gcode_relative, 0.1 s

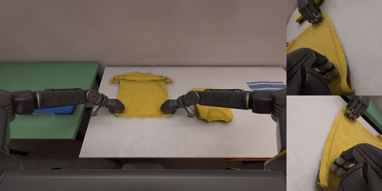R 439 -150 833, 0 1 -100, 18 98 1, 36, tips 13 15 105, 18 63 105, 3 63 105, -11 63 102, -23 66 92. L 442 159 833, 0 0 -100, -15 99 0, 36, tips 13 -15 105, 17 -63 105, 3 -63 105, -11 -64 102, -23 -66 92. Base. Head 0 54. Camera 126 0 1454, 58 0 -81, 0 -100 0

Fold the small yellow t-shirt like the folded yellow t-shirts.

T1 G91 G1 X0.1 Y0.7 Z-0.1 A0.0 B0.0 C0.0 S27.6
T1 M100 (thumb) 0.1 1.6 0.0
T1 M100 (index) -0.1 -1.4 0.0
T1 M100 (middle) 0.0 -1.4 0.0
T1 M100 (ring) 0.0 -1.2 0.0
T1 M100 (little) 0.0 -1.0 0.0
T2 G91 G1 X0.0 Y0.0 Z0.0 A0.0 B0.0 C0.0 S28.3
T2 M100 (thumb) 0.0 -2.0 0.0
T2 M100 (index) 0.0 1.4 0.0
T2 M100 (ring) 0.0 1.2 0.0
